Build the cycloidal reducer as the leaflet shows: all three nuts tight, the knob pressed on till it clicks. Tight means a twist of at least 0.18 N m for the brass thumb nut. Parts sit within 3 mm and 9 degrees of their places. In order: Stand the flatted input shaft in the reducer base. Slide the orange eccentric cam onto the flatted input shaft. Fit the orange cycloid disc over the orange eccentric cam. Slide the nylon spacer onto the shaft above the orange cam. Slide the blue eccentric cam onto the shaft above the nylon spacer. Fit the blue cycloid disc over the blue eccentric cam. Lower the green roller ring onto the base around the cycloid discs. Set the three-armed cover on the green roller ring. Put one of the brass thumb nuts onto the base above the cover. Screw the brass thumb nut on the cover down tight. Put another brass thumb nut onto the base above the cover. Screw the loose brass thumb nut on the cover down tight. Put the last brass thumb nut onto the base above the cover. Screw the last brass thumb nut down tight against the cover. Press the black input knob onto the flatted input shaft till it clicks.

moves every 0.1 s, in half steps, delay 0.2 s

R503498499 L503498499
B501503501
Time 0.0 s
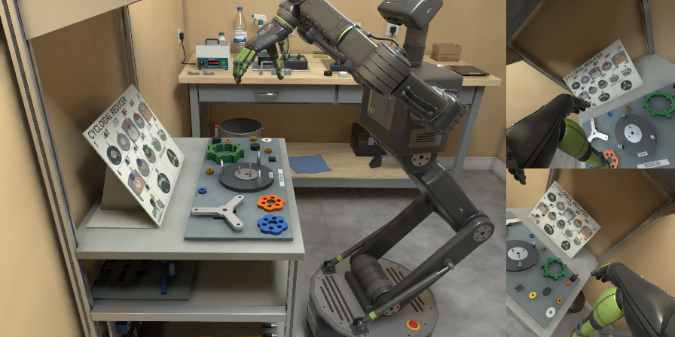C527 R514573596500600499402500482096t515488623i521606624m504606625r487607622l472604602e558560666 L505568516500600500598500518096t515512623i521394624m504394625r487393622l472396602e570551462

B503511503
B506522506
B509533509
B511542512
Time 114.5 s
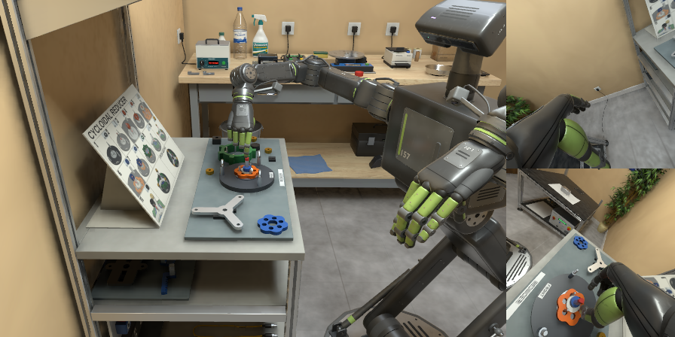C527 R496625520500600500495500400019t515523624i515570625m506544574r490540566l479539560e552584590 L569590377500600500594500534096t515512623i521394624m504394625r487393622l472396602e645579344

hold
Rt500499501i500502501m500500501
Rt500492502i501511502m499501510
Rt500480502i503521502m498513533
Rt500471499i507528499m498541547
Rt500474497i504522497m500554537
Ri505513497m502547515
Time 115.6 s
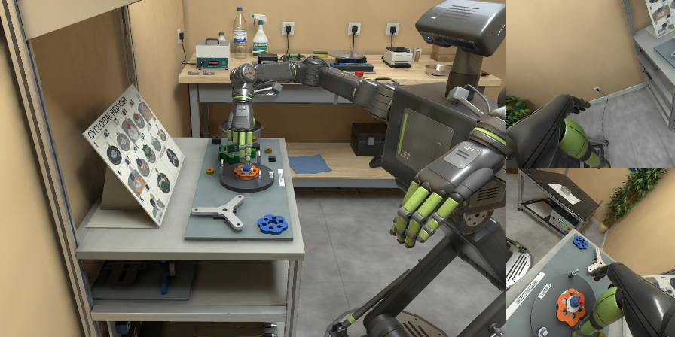C527 R496625520500600500495500400096t515489623i523605624m506605625r490540566l479539560e552584590 L569590377500600500594500534096t515512623i521394624m504394625r487393622l472396602e645579344

R508494481500502500500t500505501i500494501m500499500
R512496461500504500500t500507502i500496501m500493501r500500499l500500499
R517500441500504500500t500503500i500497500m500495500r500501500l500501500
R524504420500506500500r500500501l500501500
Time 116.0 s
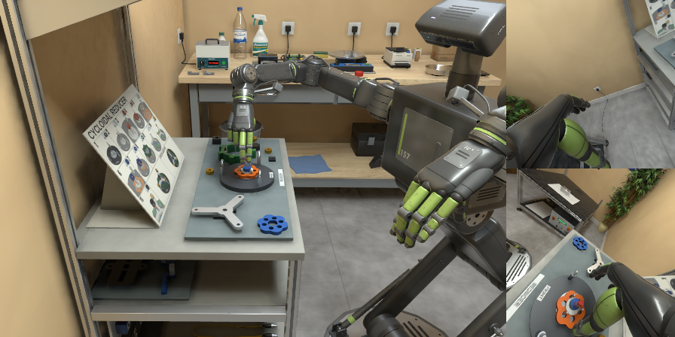C527 R497625517500600500494500400091t515495624i523599626m506603625r490540566l479539560e551583589 L569590377500600500594500534096t515512623i521394624m504394625r487393622l472396602e645579344

R529506407500508500500m500496500r500500501l500500501
R531512403500510500500t500503500m500496500r500500499l500499500e464482465
R531518403499510502500t500511501i500495500m500493500r500500497l500500498e460480456
R530524405499508502500t500499500i501500500m500499500r499500500l501500500e456484450
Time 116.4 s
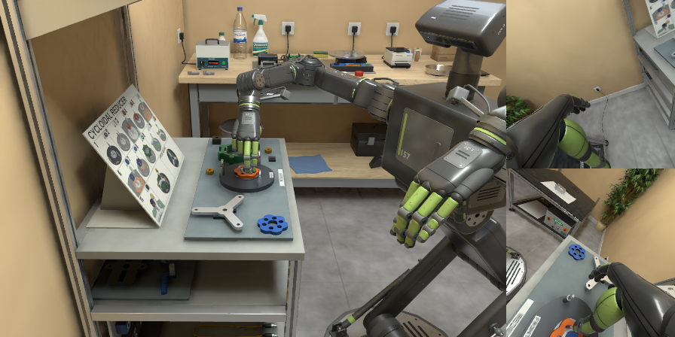C527 R502626499500600500489500401082t515498624i523595626m506597625r490540566l479539560e543581582 L569590377500600500594500534096t515512623i521394624m504394625r487393622l472396602e645579344

R529532407500508500500r500500501e455488445
R529538411500508500500t500494499i500503500l500500501e454494437
R528540413497508501500e457494435
R526536421497508501500
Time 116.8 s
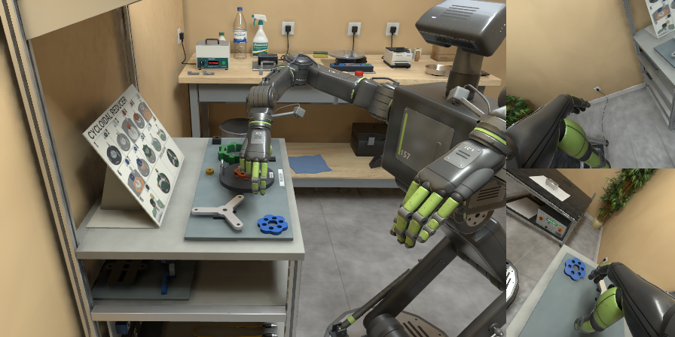C527 R508633477500600501482501402080t515499625i524594626m506594625r490540566l479539560e533578570 L569590377500600500594500534096t515512623i521394624m504394625r487393622l472396602e645579344

R521530434499506502500
R515522454499504502500
R509514473499504502500
R506504489
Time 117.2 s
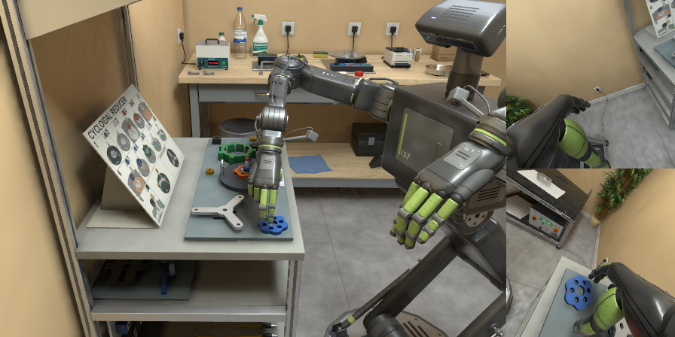C527 R513641461500600501478501402082t515498624i524595626m506595625r490540566l478539560e526578557 L569590376500600501594500534096t515512623i521394624m504394625r487393622l472396602e645579344

hold
hold
hold
hold
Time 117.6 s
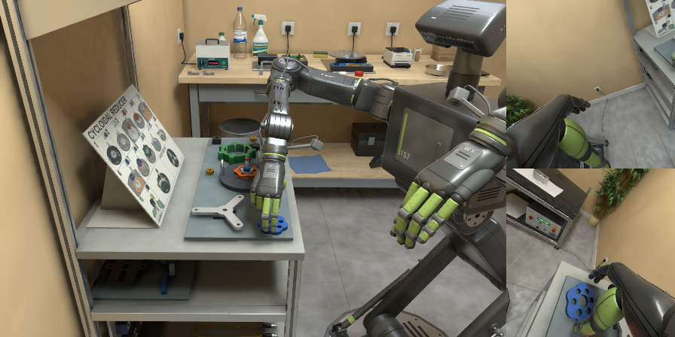C527 R514642458500600500476500403082t515498624i524595626m506595625r490540566l478539560e526578555 L569590376500600501594500534096t515512623i521394624m504394625r487393622l472396602e645579344

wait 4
R501498503
R500498504
hold
hold
hold
R501500503
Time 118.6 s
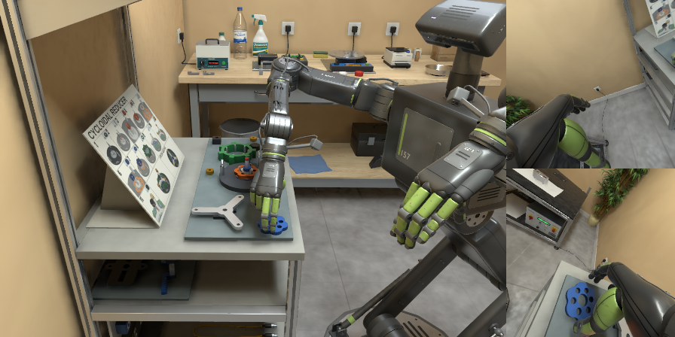C527 R513642458500600500476500403082t515498624i524595626m506595625r490540566l478539560e526578556 L569590377500600501594500534096t515512623i521394624m504394625r487393622l472396602e645579344

R500504504
R501506507
R501508507
R502508505
R501508503
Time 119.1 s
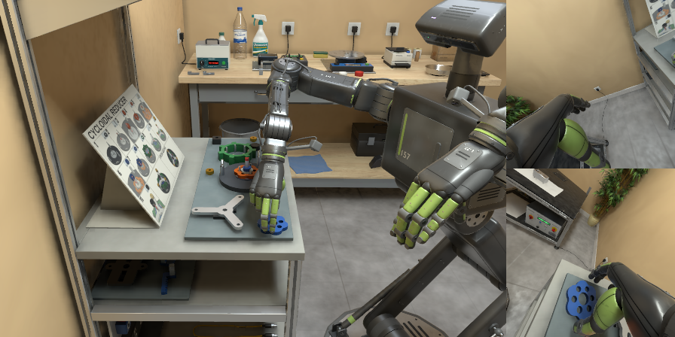C527 R513643459500600500476500403082t515498624i524595626m506595625r490540566l478539560e526579556 L569590377500600501594500534096t515512623i521394624m504394625r487393622l472396602e645579344

R501510503
R501510503
R501508503
R502508501
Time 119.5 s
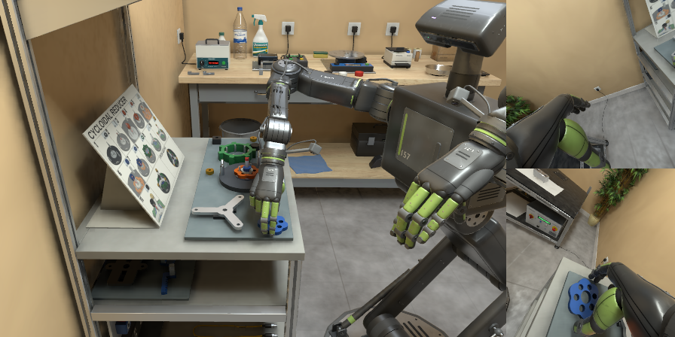C527 R513646459500600500476500403082t515498624i524595626m506595625r490540566l478539560e526580556 L569590376500600501594500534096t515512623i521394624m504394625r487393622l472396602e645579344

R502510501
R502498501
Rm501502500
hold
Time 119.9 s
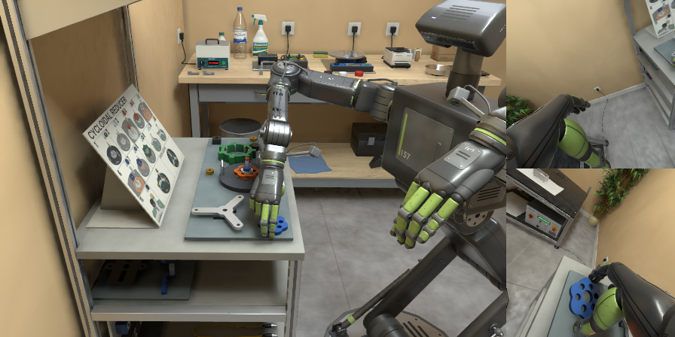C527 R513647459500600500476500403082t515498624i524595626m506595625r490540566l478539560e525581556 L569590377500600501594500534096t515512623i521394624m504394625r487393622l472396602e645579344

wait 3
Rt500502500m500498500
R504498502t500506500i500496500m500494500
hold
Rt500505500i500496500m500495500
Rt500505500i500496500m500495500
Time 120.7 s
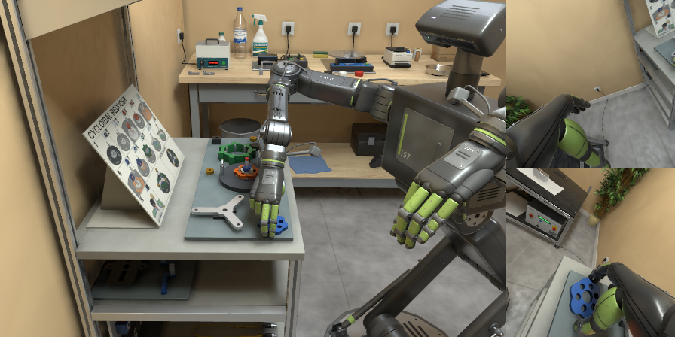C527 R513647459500600500476500403075t515502624i523593626m507592625r490540566l478539560e525581556 L569590376500600501594500534096t515512623i521394624m504394625r487393622l472396602e645579344

Rt500505500m499500500
Rt500505500i500496500m500501500
Rt500501500i500501500m500499500
Rt500513500i500495500m500492500r500500499l500500499
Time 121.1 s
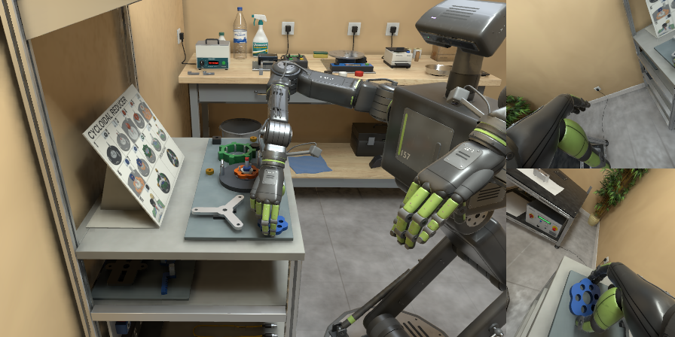C527 R513647459500600500476500403068t515507624i524589626m506590625r490540566l478539560e525581556 L569590377500600501594500534096t515512623i521394624m504394625r487393622l472396602e645579344

Rt501526497i499488500m500485498r500500497l501500497
Rt502536494i499482499m499482497
Rr500500497l501501497
Rt502535493i499481499m499480497r500500497
R503496504r500500497l500500498
R502490505r500500497l500500498
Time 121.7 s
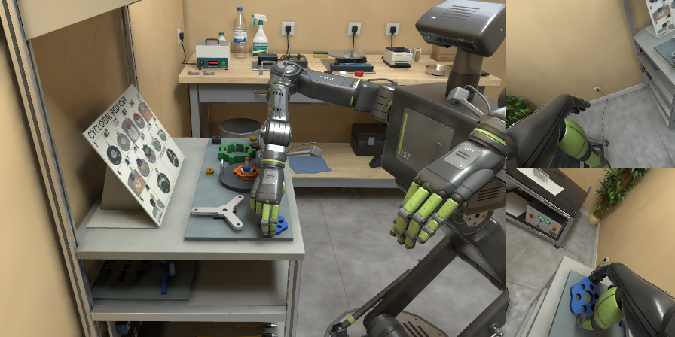C527 R513647459500600500476500403064t515509625i523588626m506588625r490540562l479540556e525581556 L569590376500600501594500534096t515512623i521394624m504394625r487393622l472396602e645579344

R500482509
R494472524498504499500m500481496r500501497l500501498
R489462542500506500500
R484456560500508500500
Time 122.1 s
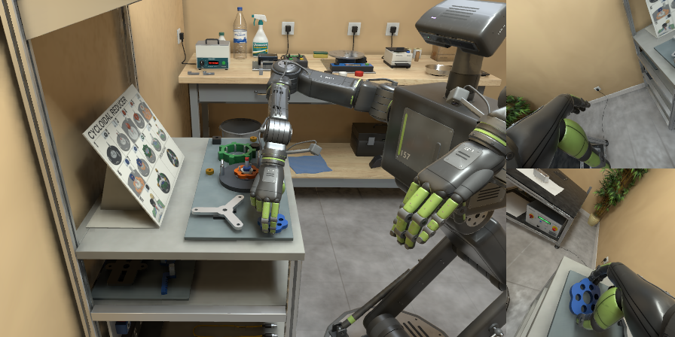C527 R513645461500600500476500403063t515509625i523588626m506587625r490540559l479540554e527580559 L569590376500600501594500534096t515512623i521394624m504394625r487393622l472396602e645579344

R480454573500508500500r499501499l500501498
R475452582500510500500
R475454586501512498500e547496561
R477460587501512498500r500501499e552498561
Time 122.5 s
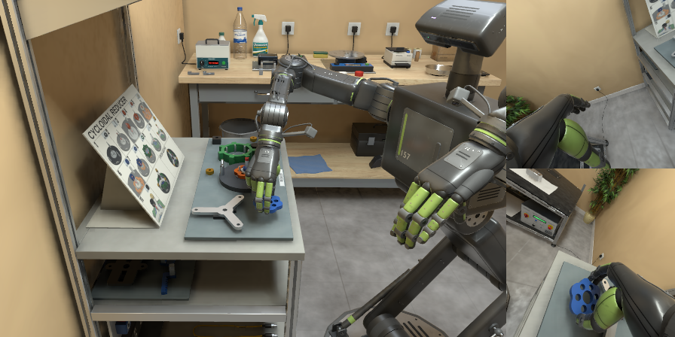C527 R509635474500600500470500405063t515509625i523588626m507587625r490541557l478541552e535579573 L569590377500600501594500534096t515512623i521394624m504394625r487393622l472396602e645579344

R476466589502510501500
R475472591502510501500
R472478592500512500500
R472486592501512498500
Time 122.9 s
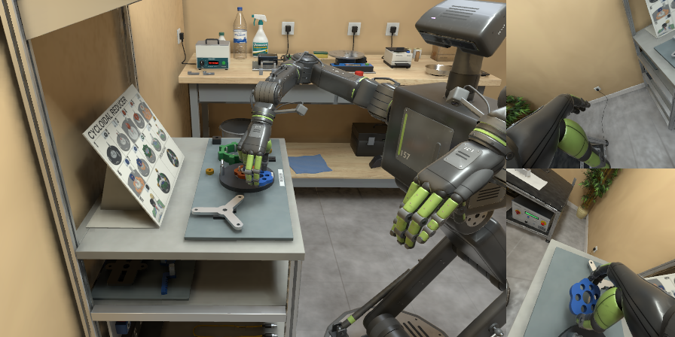C527 R503627494500600500462500408063t515509625i523587626m507587625r490542556l478542551e547580585 L569590377500600501594500534096t515512623i521394624m504394625r487393622l472396602e645580344

R475492586503512499500
R480504573502510501500
R485518555500508500500
R491530534
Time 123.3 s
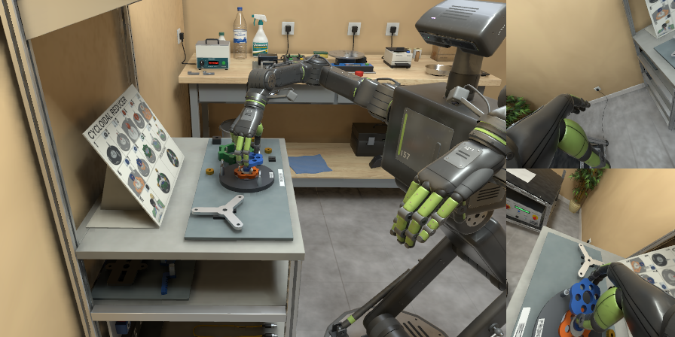C527 R498625514500600500453500412063t515509625i523587626m507587625r490542556l478542551e556585593 L569590377500600501594500534096t515512623i521394624m504394625r487393622l472396602e645579344

R496534516502502501500
R499530506
R500520500
hold
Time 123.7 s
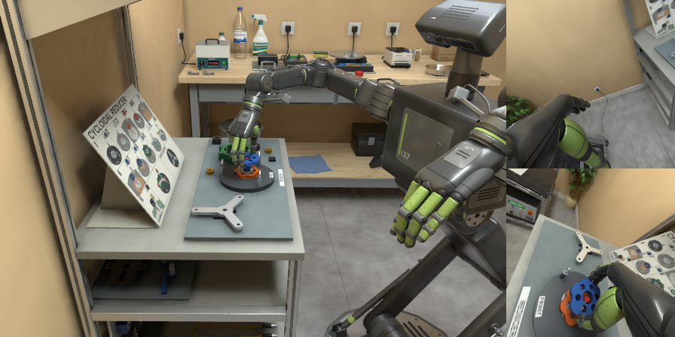C527 R496632520500600500451500413063t515509625i523587626m507587625r490542556l478542551e559587595 L569590377500600500594500534096t515512623i521394624m504394625r487393622l472396602e645579344

hold
hold
hold
R502498501
hold
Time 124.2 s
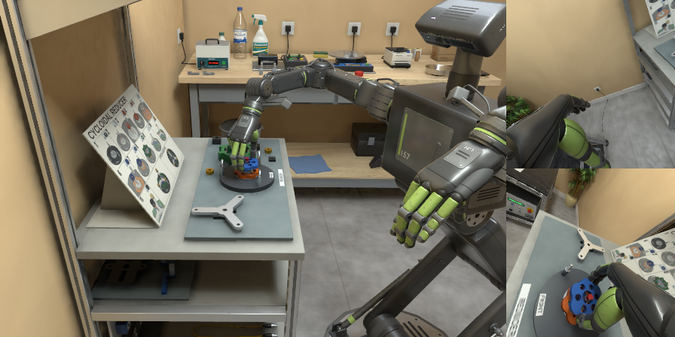C527 R496634520500600501451500413063t515509625i523587626m507587625r490542556l478542551e559587594 L569590377500600500594500534096t515512623i521394624m504394625r487393622l472396602e645579344

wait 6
R501498498
hold
R501498498
R501498498
hold
hold
hold
R503500499
R503502499t503536493m498481497r500501500
R503506499
R502508501
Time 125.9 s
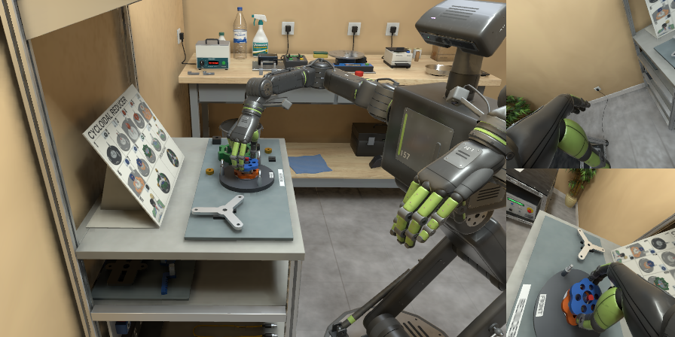C527 R496634520500600501451500413063t515509625i523587626m507587625r490542556l478542551e559587594 L569590377500600500594500534096t515512623i521394624m504394625r487393622l472396602e645579344

R502510501
R500510500
R500496500
hold
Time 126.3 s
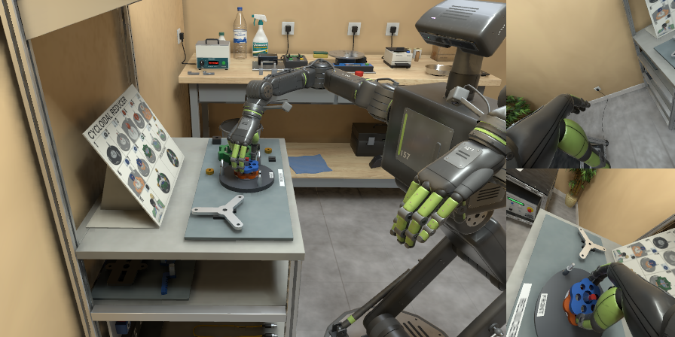C527 R496636520499600501451500413063t516509625i523587626m506587625r490543556l478542551e559587595 L570590377500600500594500534096t515512623i521394624m504394625r487393622l472396602e645579344

R500498500
hold
R503498499
Rt501536492m500482496
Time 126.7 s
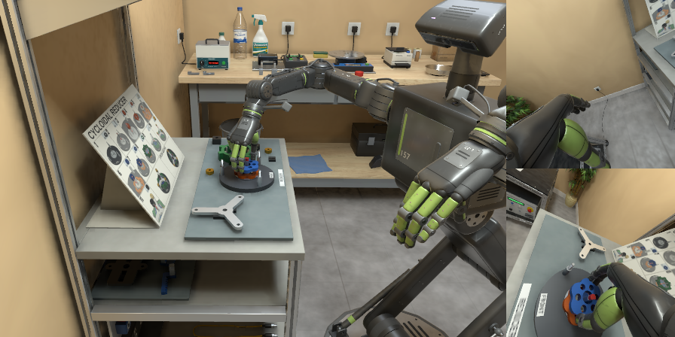C527 R496636520500600501451500413063t516509625i523588626m506587625r490543556l478542551e559587595 L569590377500600500594500534096t515512623i521394624m504394625r487393622l472396602e645579344

hold
hold
hold
hold
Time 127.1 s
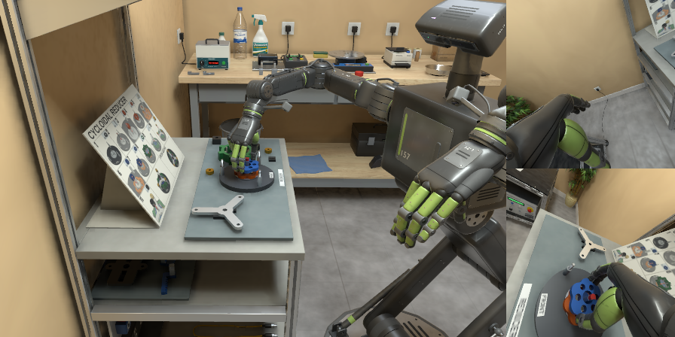C527 R496636520500600501451500413063t516509625i523587626m506587625r490543556l478542551e559587595 L569590377500600500594500534096t515512623i521394624m504394625r487393622l472396602e645579344

hold
R500498500
R498500499
R501500498
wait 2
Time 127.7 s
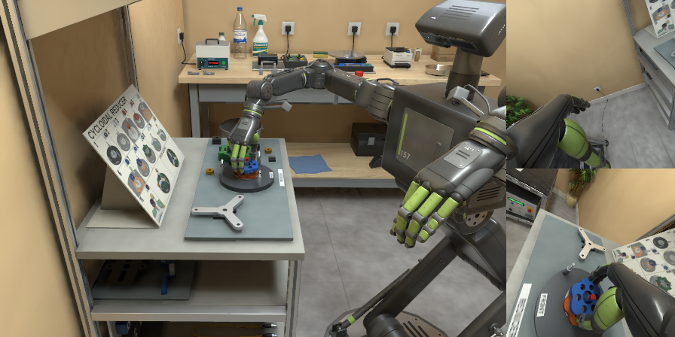C527 R496636520500600501451500413063t515509624i523587626m506587625r490543556l478542551e559587594 L570590377500600500594500534096t515512623i521394624m504394625r487393622l472396602e645579344

R503500499
hold
R502498501
hold
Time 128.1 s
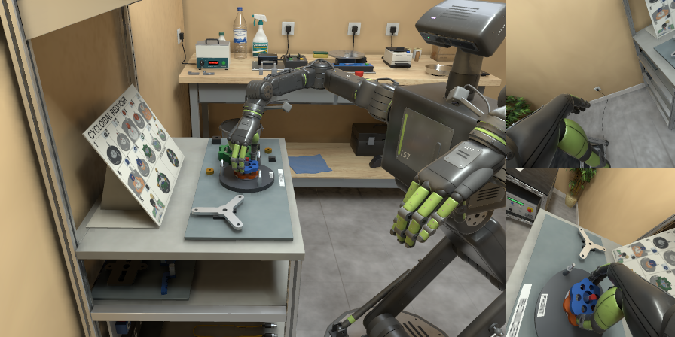C527 R496636520500600501451500413063t515509624i523587626m506587625r490543556l478542551e559587595 L569590377500600500594500534096t515512623i521394624m504394625r487393622l472396602e645579344

R499500502
hold
R498498499
hold
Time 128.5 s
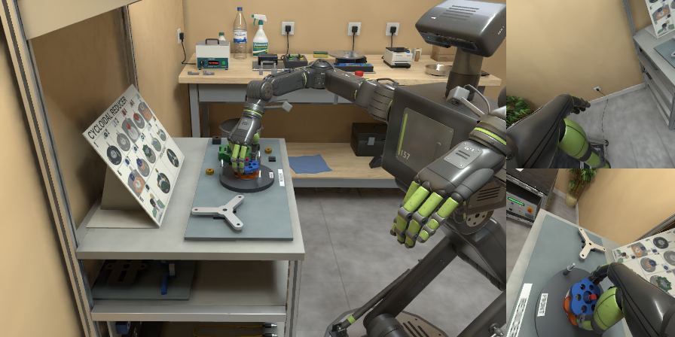C527 R496636520500600501451500413063t515509624i523587626m506587625r490543556l478542551e559587595 L570590377500600500594500534096t515512623i521394624m504394625r487393622l472396602e645579344

R499500497
hold
R504498497
hold
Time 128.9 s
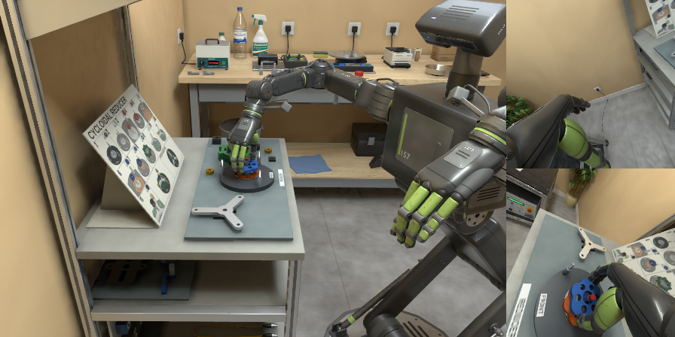C527 R496636520500600501451500413063t515509624i523587626m506587625r490543556l478542551e559587594 L570590377500600500594500534096t515512623i521394624m504394625r487393622l472396602e645579344

R503500499
R504500502
R502498501
hold
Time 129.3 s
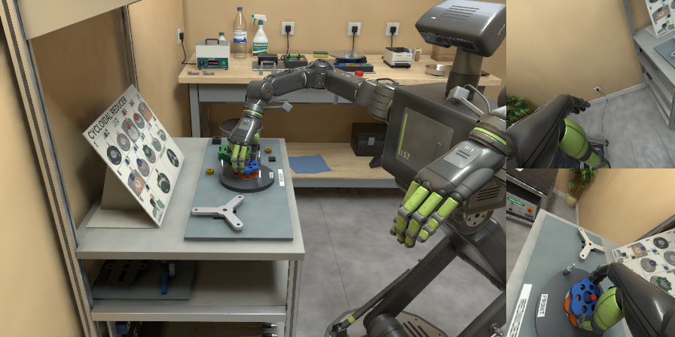C527 R496636520500600501451500413063t515509624i523587626m506587625r490543556l478542551e559587595 L569590377500600500594500534096t515512623i521394624m504394625r487393622l472396602e645579344

R498498499
hold
hold
hold
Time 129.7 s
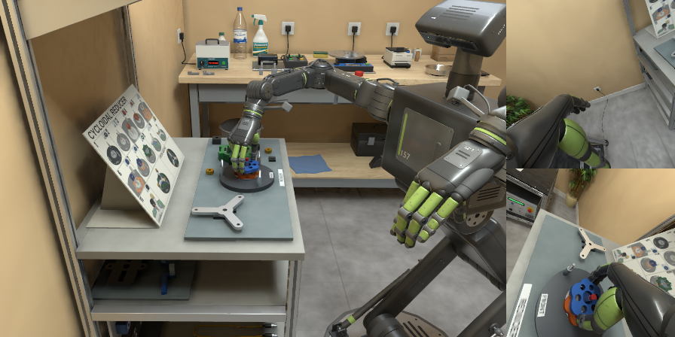C527 R496636520500600501451500413063t515509624i523587626m506587625r490543556l478542551e559587594 L569590377500600500594500534096t515512623i521394624m504394625r487393622l472396602e645579344

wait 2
R502502501
R502506501
R500508500
R500498500
hold
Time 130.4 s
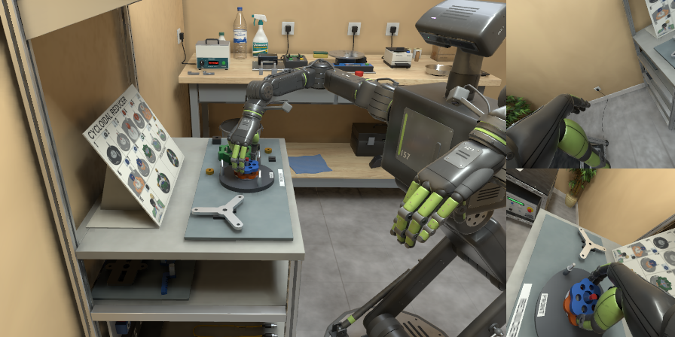C527 R496636520499600501451500413063t515509624i523587626m506587625r490543556l478542551e559587594 L570590377500600500594500534096t515512623i521394624m504394625r487393622l472396602e645579344

hold
hold
hold
hold
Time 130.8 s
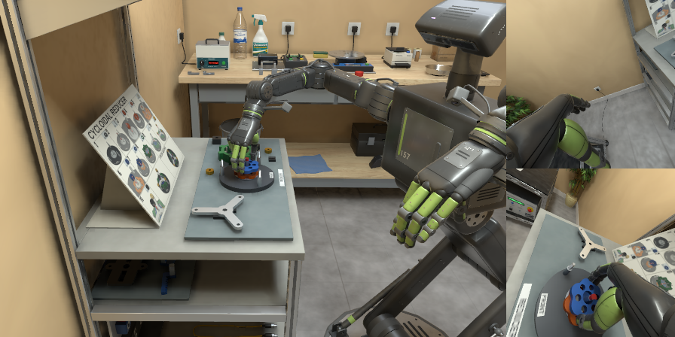C527 R496636520500600501451501413063t515508624i523587626m506587625r490543556l478542551e559587594 L569590377500600500594500534096t515512623i521394624m504394625r487393622l472396602e645579344

hold
hold
hold
hold
hold
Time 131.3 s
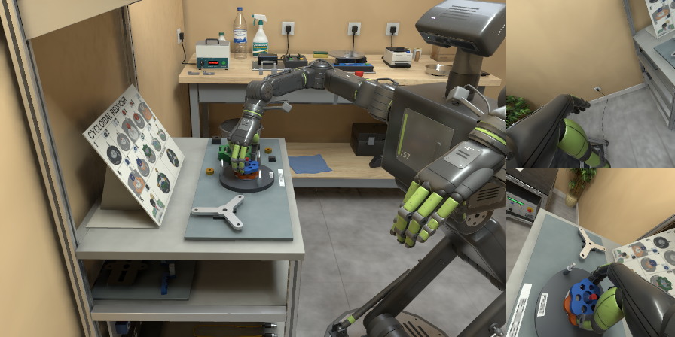C527 R496636520500600501451500413063t515508624i523587626m506587625r490543556l478542551e559587594 L569590377500600500594500534096t515512623i521394624m504394625r487393622l472396602e645579344

R498498499
hold
R502500496
R504500497
